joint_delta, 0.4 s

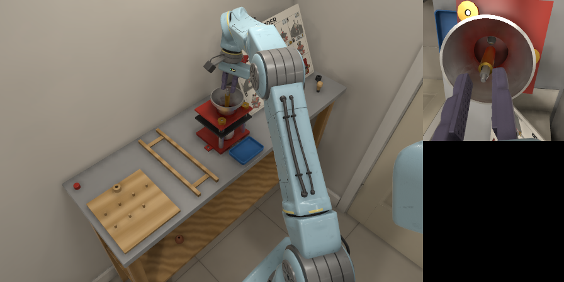R joints 30 48 -2 60 -19 100 10, 602 -284 1030, -7 25 -97, 97 26 0, 22. Torso joints 523. Base. Camera 19 331 1705, 49 -46 -74, -69 -73 0

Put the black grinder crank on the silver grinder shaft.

R500485495436449609460500 B500500500
